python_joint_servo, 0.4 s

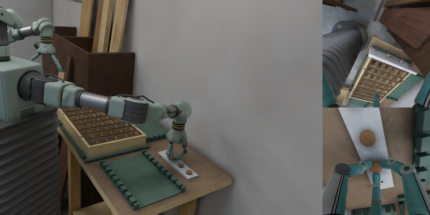R joints 83 81 -96 70 -114 92 35, 389 -656 25, 0 1 -100, -27 96 0, 22, tips 0 -19 146, 15 9 146, -18 11 146. L joints 102 43 -75 108 -127 139 42, 445 209 265, 0 0 -100, 89 45 0, 142, tips 0 109 127, 95 -55 129, -95 -55 129. Torso joints 378. Base. Camera -691 -1046 715, 85 38 -37, 44 -89 11
right.servo_j([1.452, 1.416, -1.679, 1.223, -1.986, 1.612, 0.615])
right.gripper.move(0.022)
right.move_thumb(0.000, -0.019, 0.146)
right.move_index(0.015, 0.009, 0.146)
right.move_middle(-0.018, 0.011, 0.146)
left.servo_j([1.789, 0.749, -1.315, 1.883, -2.212, 2.425, 0.738])
left.gripper.move(0.142)
left.move_thumb(0.000, 0.109, 0.127)
left.move_index(0.095, -0.055, 0.129)
left.move_middle(-0.095, -0.055, 0.129)
torso.move(0.378)
base.move(0.000, 0.000, 0.000)

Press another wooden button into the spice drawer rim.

right.servo_j([1.480, 1.424, -1.671, 1.235, -2.016, 1.657, 0.601])
right.gripper.move(0.007)
right.move_thumb(0.000, -0.007, 0.141)
right.move_index(0.000, 0.001, 0.138)
right.move_middle(-0.004, 0.002, 0.138)
left.move_index(0.096, -0.055, 0.128)
left.move_middle(-0.096, -0.055, 0.128)
